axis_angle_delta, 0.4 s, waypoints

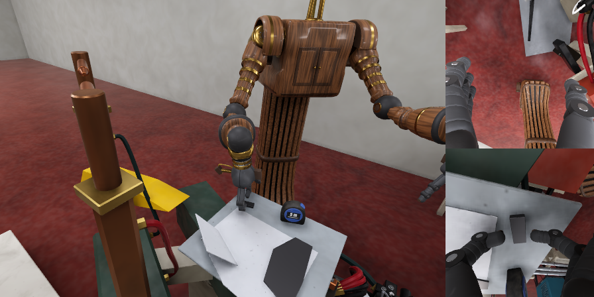R 598 -394 13, 3 16 -99, -89 45 4, 32, tips 0 -28 130, 23 102 129, 0 21 130, -23 103 129. L 699 237 65, 0 0 -100, 0 -100 0, 126, tips 0 76 145, 23 -74 147, 0 -74 147, -23 -74 147. Camera 1209 -582 553, -87 14 -48, 14 99 4

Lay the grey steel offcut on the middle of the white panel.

right position: 0.1 0.2 -0.2; gripper: 3.1; thumb: 0.0 0.3 -0.1; index: 0.0 0.0 0.0; middle: 0.0 0.3 0.0; ring: 0.0 0.0 0.0
left position: 0.0 0.0 0.0
